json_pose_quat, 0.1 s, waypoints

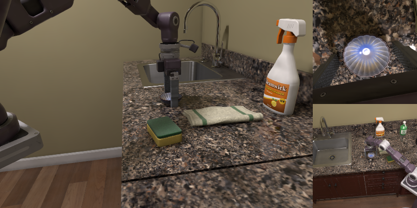R 635 -50 23, 0 0 -100, -71 -71 0, 104. Camera 56 -435 289, 73 57 -38, 60 -80 -5
{"arm": {"position": [0.635, -0.050, 0.023], "rotation": [0.001, -0.924, 0.383, 0.000], "gripper": 0.104}}

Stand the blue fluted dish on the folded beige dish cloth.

{"arm": {"position": [0.635, -0.050, 0.022], "rotation": [-0.002, -0.923, 0.384, 0.000], "gripper": 0.098}}
